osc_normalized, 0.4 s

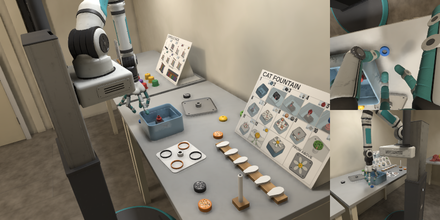R 268 227 82, -1 -4 -100, 95 31 -2, 46, tips 0 -31 147, 113 -36 129, 18 25 146, -18 25 147, -112 -36 130. Base. Camera -122 -983 686, 36 82 -45, 87 -46 -14

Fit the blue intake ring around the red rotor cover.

[-0.006, -0.001, -0.137, -0.002, 0.016, 0.001, 0.42, 0.000, 0.000, 0.000, 0.000, 0.000, 0.000, 0.000, 0.000, 0.000, 0.000, 0.000, 0.000, 0.000, 0.000, 0.000, 0.000, 0.000, 0.000]
